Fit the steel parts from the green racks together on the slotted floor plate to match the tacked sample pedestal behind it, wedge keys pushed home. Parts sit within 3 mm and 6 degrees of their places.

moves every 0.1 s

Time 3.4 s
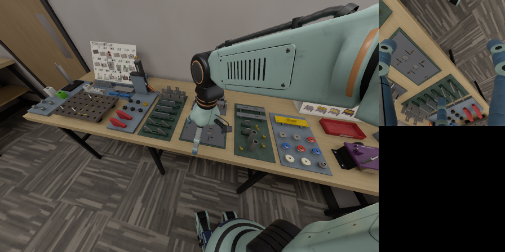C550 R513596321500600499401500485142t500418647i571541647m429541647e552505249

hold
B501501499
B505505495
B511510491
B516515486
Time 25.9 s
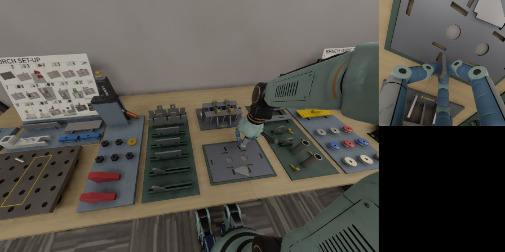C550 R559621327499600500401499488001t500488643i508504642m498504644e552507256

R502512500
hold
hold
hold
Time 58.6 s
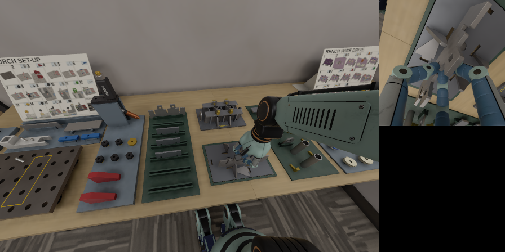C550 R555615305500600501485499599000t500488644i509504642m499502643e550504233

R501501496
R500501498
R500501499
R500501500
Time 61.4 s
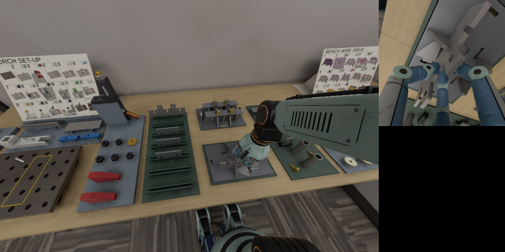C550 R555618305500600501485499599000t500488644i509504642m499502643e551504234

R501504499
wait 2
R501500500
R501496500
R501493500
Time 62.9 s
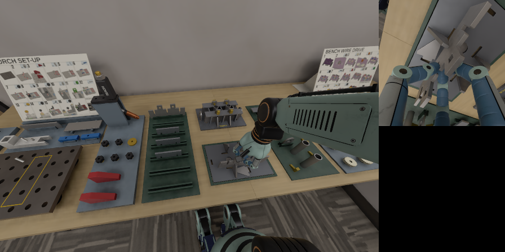C550 R555616305500600500484500599000t500488644i509504642m499502643e550504232

R500501498
R500501499
R500502500
R500502500
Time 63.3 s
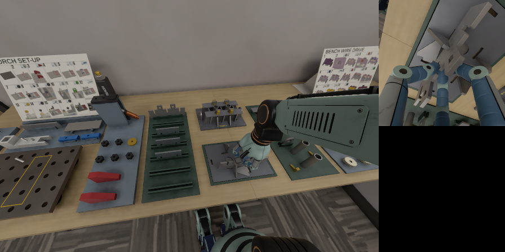C550 R555617304500600501484499599000t500488644i509504642m499502643e550504233

R500502500
R500503499
hold
R501503500499499500500
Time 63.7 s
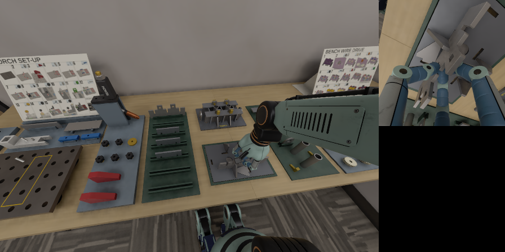C550 R555618304500600501485499599000t500488644i509504642m499502643e551504234

hold
R501503500500500500500
R501503499
hold
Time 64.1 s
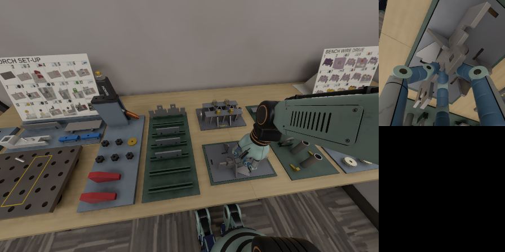C550 R555618305500600500484500599000t500488644i509504642m499502643e551504234

hold
R501500499
R501496499
R501493500
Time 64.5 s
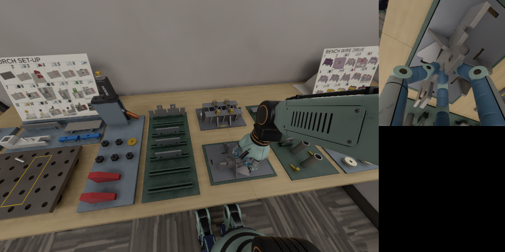C550 R555617304500600500484500599000t500488644i509504642m499502643e550504233

R500490501
R500491503
R499494507
R498497513500501500500
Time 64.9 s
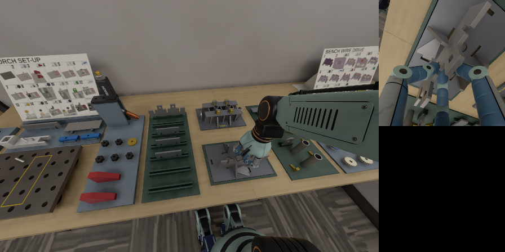C550 R555614306500600500484500599000t500488644i509504642m499502643e550504233

R498498519
R497499521500501500500
R497499521
R498499518500501500500
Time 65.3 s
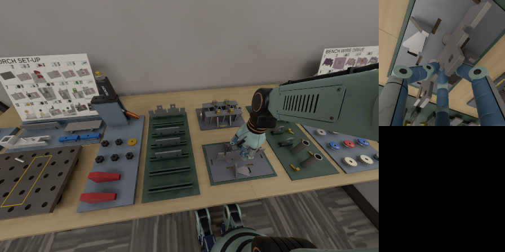C550 R553615314500600500486500599000t500488644i509504642m499502643e551505241

R498499514
R498499509
R499498505
hold
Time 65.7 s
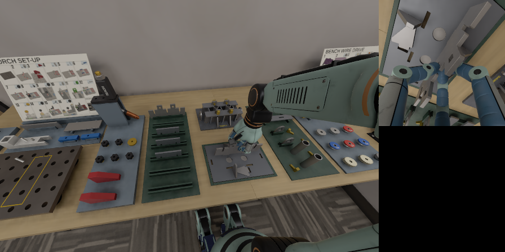C550 R553615319500600500486500599000t500488644i509504642m499502643e551505246

hold
hold
hold
R499499504
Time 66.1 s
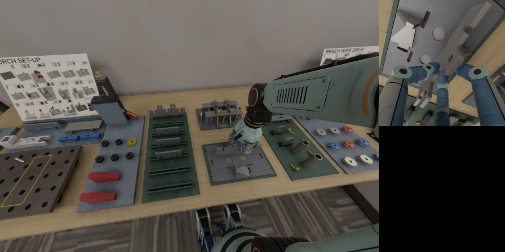C550 R553615319500600500486500599000t500488644i509504642m499502643e551505246

R499500508500499500500
R499501507500498500500
R499501504
R500501501
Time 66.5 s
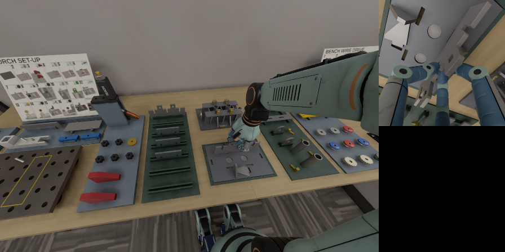C550 R552616322500600500484500599000t500488644i509504642m499502643e551506249

R500501500
R500502500
R500502500
R500502500
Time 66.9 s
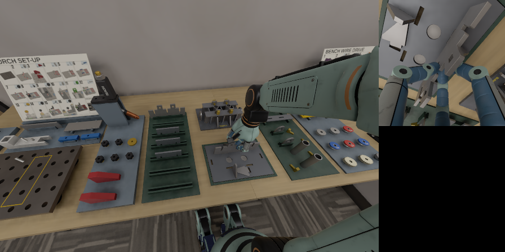C550 R552618322500600500484500599000t500488644i509504642m499502643e551506250

R500502500
R500501500
R500500500
hold
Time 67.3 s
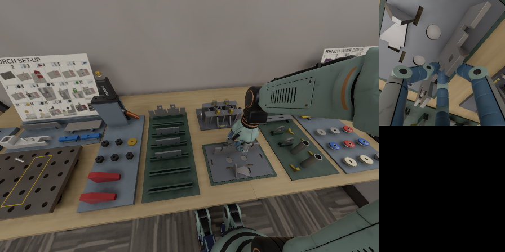C550 R552619322500600500484500599000t500488644i509504642m499502643e551506251

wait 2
R500500500t500512494i485492491m515490488
Rt500499500i499500500m501500500
Rt500498500i502501500m498501500
Rt500497500m497501500
Ri499500499
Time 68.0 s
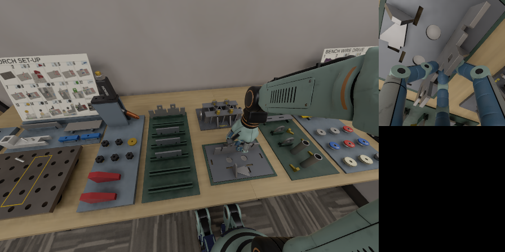C550 R552619322500600500484500599005t500485645i511505643m497504644e551506251

hold
hold
Rm500500499
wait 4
R500496500
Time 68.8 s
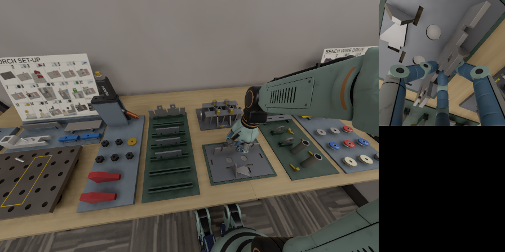C550 R552619322500600500484500599007t500484644i510505643m495505644e551506251

R500488499
R500480499
R500474498i500500501m498501501
R501474495t500500501i503502502m491504502
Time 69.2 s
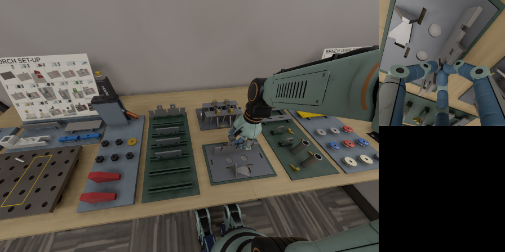C550 R552611321500600500484500599007t500484644i510505643m495505644e551505246

R502478492t500499501i504503502m490504502
R501486492t500498502i505503502m491504502
R500494496t500498501
Rt500498501i503502502m497501501
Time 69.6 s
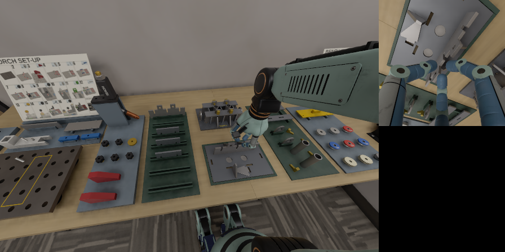C550 R553604319500600500484500599018t500482646i515508645m485509646e551505240

hold
hold
hold
hold
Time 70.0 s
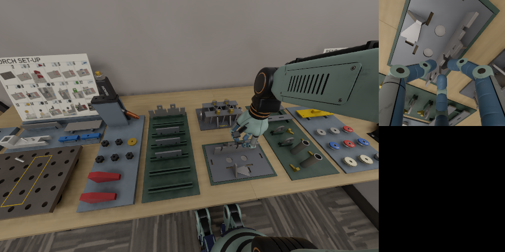C550 R553604319500600500484500599021t500482646i516509647m484509646e551505240

hold
Rt500497501i502501501m497502501
Rt500483505i514508504m486508505
Rt500461506i533519505m466519506
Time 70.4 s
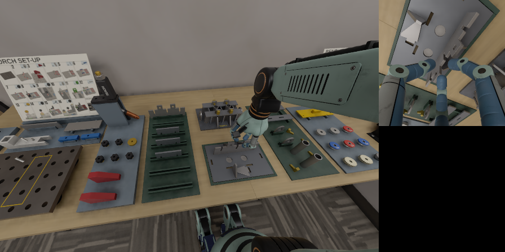C550 R553604319500600500484500599029t500477648i519511648m480511648e551505240

Rt500448501i546527501m454527501
Rt500456496i542524496m458524495
Rt500472494
Rt500486496
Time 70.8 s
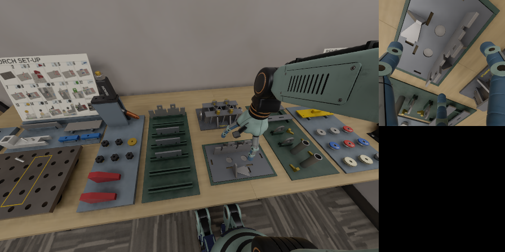C550 R553604319500600500484500599138t500423648i567538649m434538648e551505240

hold
Ri502501499
Rt500500499m499501500
R500500499499498500500t500513500i491495500m510495500
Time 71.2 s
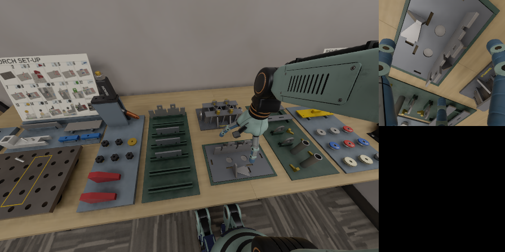C550 R553604319500600500484500599142t500417647i571541647m429541646e551505240

R501499497499494500500t500513500i490494500m511494500
R501498496499490500500t500512500i491495500m510494500
R501498495499489499500t500508499i492495499m509495499
R501499494498489499500t500506500i491495500m510494500
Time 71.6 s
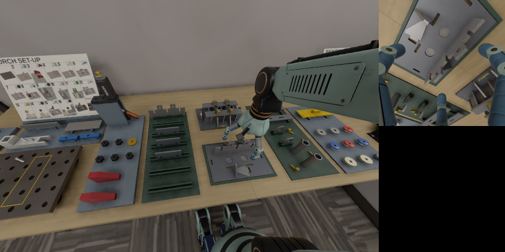C550 R553604317500600499472502596120t500432647i559534647m442534647e551505239

R501499494498489500500t500505500i491495500m510494500
R501499494499489500500t500506500i490495500m510494500
R501499494499488499500t500507500i491495500m510494500
R501498494498488499500t500508500i491495500m510494500
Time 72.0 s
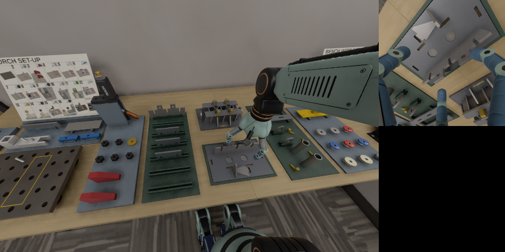C550 R554603314502600497456504590097t500440647i548528647m454527647e551505237

R501498495498489499500t500508500i490494500m510494497
R501499495499489499500t500508500i490494496m510494493
R500499494499489499500t500508500i490494492m510494489
R500499494499489499500t500508500i490494488m511494489
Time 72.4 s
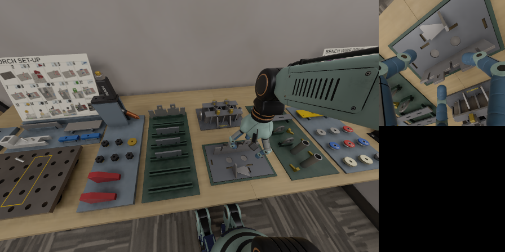C550 R554602312504600495441506581070t500449647i535520643m467519640e551504236

R501499495498489499500t500512494i490494489m509495492
R501499495498488499500t500512491i492495493m504498496
R501499494499488499500t500512489i497498497m502499499
R501499494499489499500t500511491i500500499m501499499
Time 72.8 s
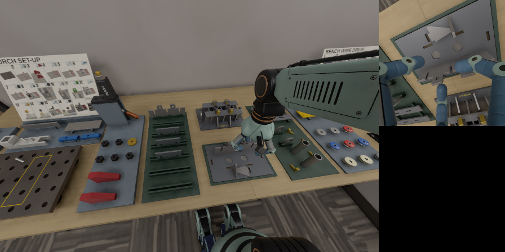C550 R555602309506600494428508569047t500464638i526515633m475515633e551504234

R501499494499489499500t500508498i496498497m507496497
R500500495499489499500t500496503i498499500m501500500
R500500495499489499500t500498500
R501499494499489499500t500500496
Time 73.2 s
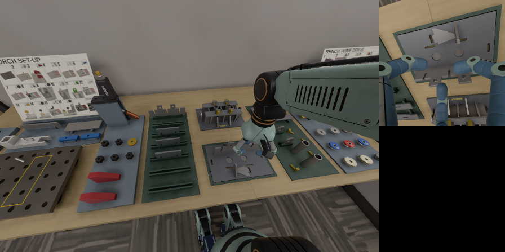C550 R555602307508599494417510555042t500467637i524514632m477513632e552504231

R501499494499489499500t500505496
R501500494499489498500t500502499i499500500m500499500
R501500494499488498500t500506498i491495495m509494495
R501500494500488499500t500502499i501500500m499500500
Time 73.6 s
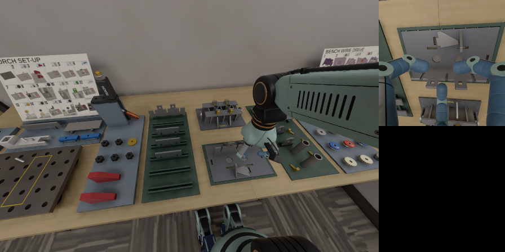C550 R555602304512599494409513540037t500471633i522513632m478513632e553504228

R501501494500489499500i502501501m498501501
R500501494499489499500
R500501495499489498500
R501501495500489498500
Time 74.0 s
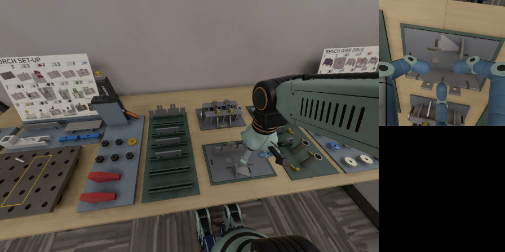C550 R556602302515599496404515524039t500473632i524514633m476514632e554505225

R501502494500489499500
R501503494499489499500
R501506494499488498500
R500510495500490499500
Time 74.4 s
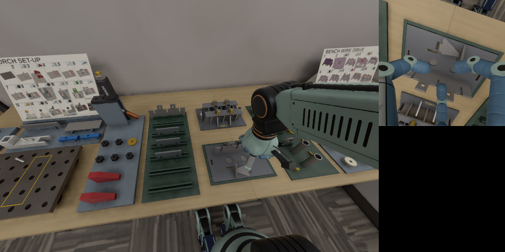C550 R556604299517599498402517506039t500473632i524514633m476514633e554505222

R500515497
R500518499500498500500
R500519500
R500519500
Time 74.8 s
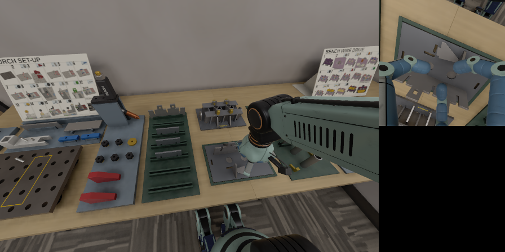C550 R556611299517598499402517501039t500473632i524514633m476514633e554505225

R500520500
R500520500
R500520500
R500519500
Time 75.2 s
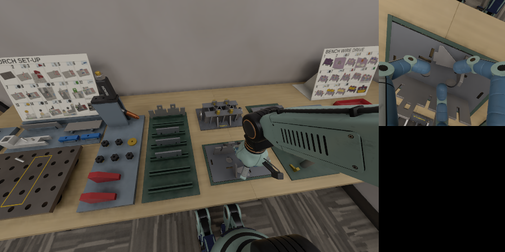C550 R556620299517598499402517501039t500473632i524514633m476514633e554504231

R500518500
R500513500
R500506500
hold
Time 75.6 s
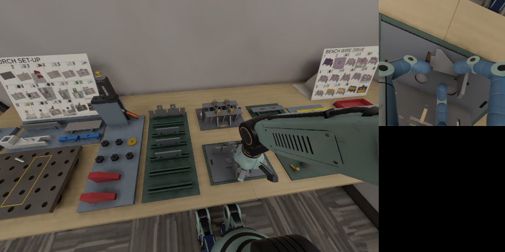C550 R556625298517598499402517501039t500473632i524514633m476514633e553504236

hold
hold
R500502500500501495500
R501504501500501490500
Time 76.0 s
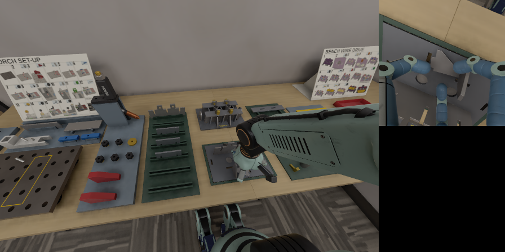C550 R557626299522597499403522502039t500473632i524514633m476514633e553504237

R501506501500501488500
R500507501500501489500
R500508501500500493500
R500508500500500496500
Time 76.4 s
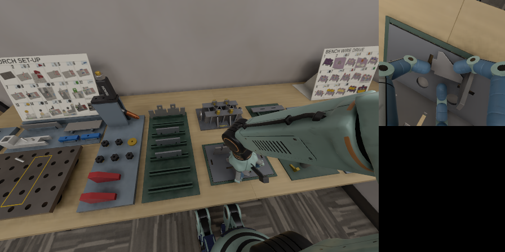C550 R557629299535594499406535503039t500473632i524514633m476514633e553505244

R500508500
R500508500
R500505500
hold
Rt500505501i496499501m504498501
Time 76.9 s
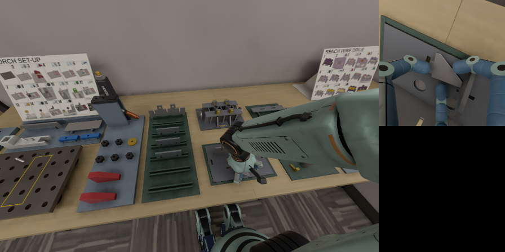C550 R557631299536593499407536503038t500473632i524513632m476513632e552506247

hold
Rt500505500m504498500
Rt500504500i496498500m505498500
Ri496498500m505498500
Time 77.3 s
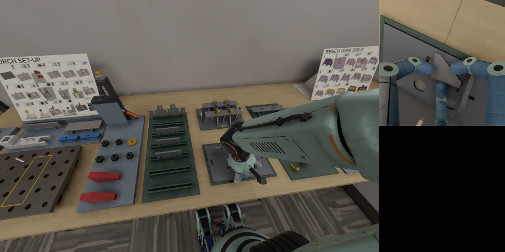C550 R557631299536593499407536503029t500478633i520511632m480511632e552506247

Rt500503500i498500500
Rt500503500i500501500m500501500
R501501500t500504500
Rt500504500
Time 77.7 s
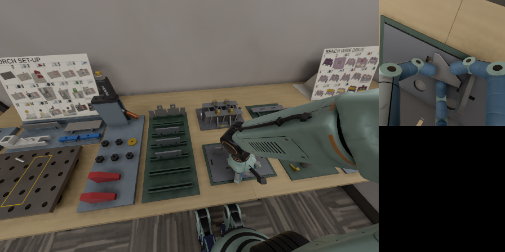C550 R557631299536593499407536503025t500483633i520510632m481510633e552506247

Rt500504500
Rt500504500
Rt500504500
Rt500504500
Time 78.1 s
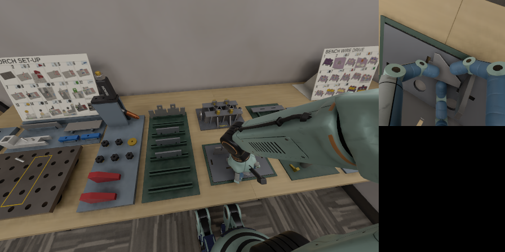C550 R557631299536593499407536503022t500488633i520510632m481510632e552506247

Rt500504500
Rt500504500
Rt500504500
Rt500505500
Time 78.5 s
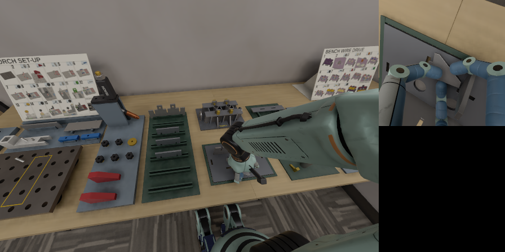C550 R557631299536593499407536503018t500493633i520511632m481510633e552506247

Rt500500499i498500500m502500499
Rt500501498i496498498m505498498
Rt500501498i495498498
Rt500502498i494498497m506497497
Rt500502499m506498497
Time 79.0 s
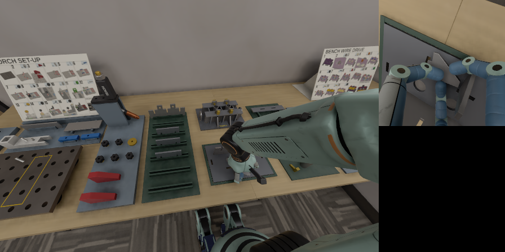C550 R557631299536593499407536503015t500495630i519509632m482509632e552506247

hold
hold
hold
hold
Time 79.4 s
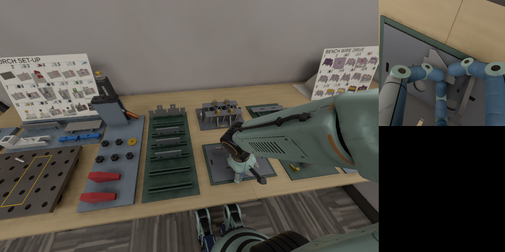C550 R557632299536593499407536503012t500496630i517509631m483508631e552506248

hold
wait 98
R500499501498501500500
R500498502497502500500
R499498502497503500500t500501500i496499499m504499499
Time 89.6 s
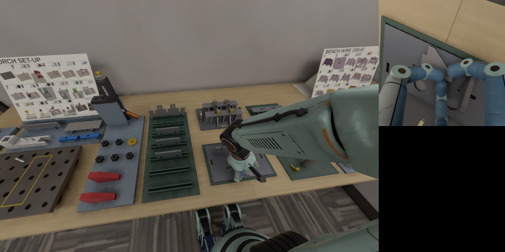C550 R557631299536593496407536504010t500496630i516509630m485508630e552506249

R500498501497504501500
R501497502497505501500i497499499m503499499
R501496502496505501500t500502500i498499500
R501496502495503500500i498499500m502499500
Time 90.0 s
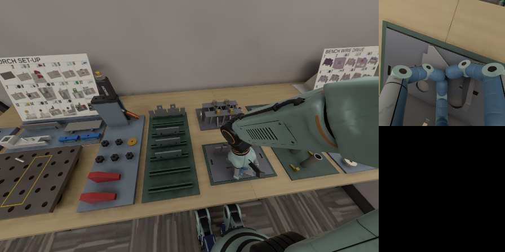C550 R557630300534593488407535508005t500497630i513508630m488507630e551506251

Rt500499503i499499503m501499503
Ri499499503
Rt500496502i498499502m501499502
Rt500480501i508505501m491505501
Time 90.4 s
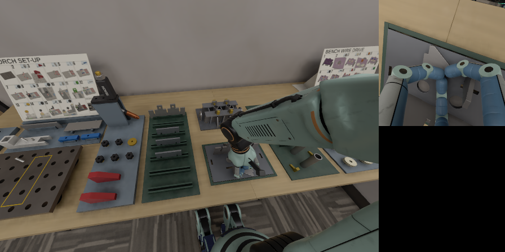C550 R558629300534593486407536508005t500494633i511507633m489506633e551506252

hold
Rt500485500m492505500
Rt500495499i504502500
hold
hold
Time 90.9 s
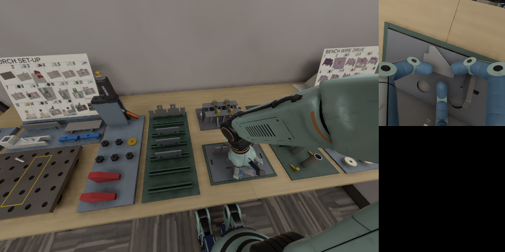C550 R558629300535593486407536508031t500476632i520512633m480512633e551506252

hold
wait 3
R503500498504499503500
R507501496509498506500
R507502495509499506500
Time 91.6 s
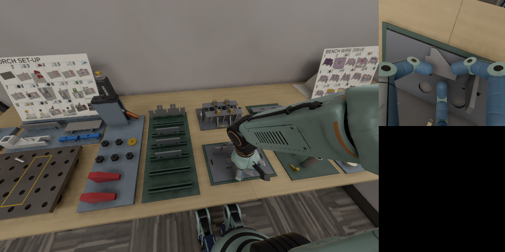C550 R559630299529595495405530509031t500476632i520512633m480512633e552505247

R503504497
R500505500
R500504501
R502502500
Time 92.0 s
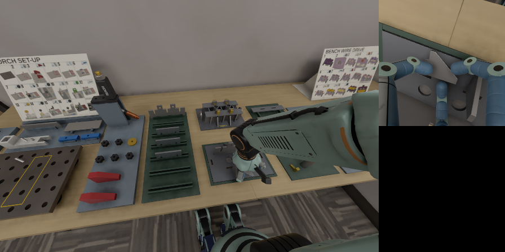C550 R560631299528596496405528510031t500476632i520512633m480512633e552505245

R505501499501500500500
R509500500
R512500501
R513500502
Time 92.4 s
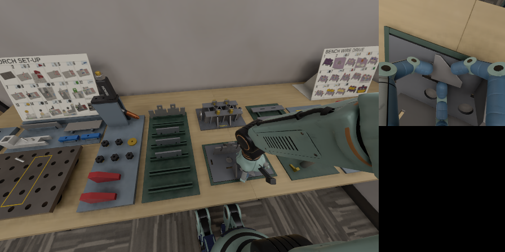C550 R564632299528596497404528510031t500476632i520512633m480512633e552505245

R513500503500501500500
R513500503
R513500503
R513500502500501499500
